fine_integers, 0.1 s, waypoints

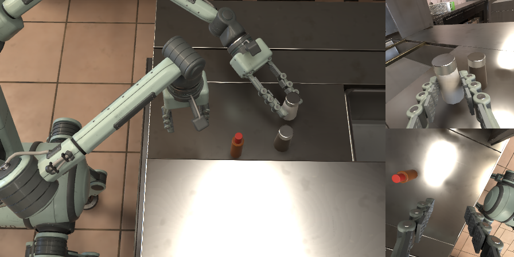R 590 -43 158, 0 0 -100, -99 -16 0, 54. L 823 55 67, 63 -72 -30, -75 -66 0, 35. Camera 616 -558 1182, -1 44 -90, 100 2 0
58982,-4331,15768,-23956,20304,-6,5394,82261,5492,6703,20050,-9073,14725,3489

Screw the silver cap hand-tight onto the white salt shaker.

59000,-4330,15870,-24112,20193,47,5393,86506,3243,4924,19149,-10039,14129,2598
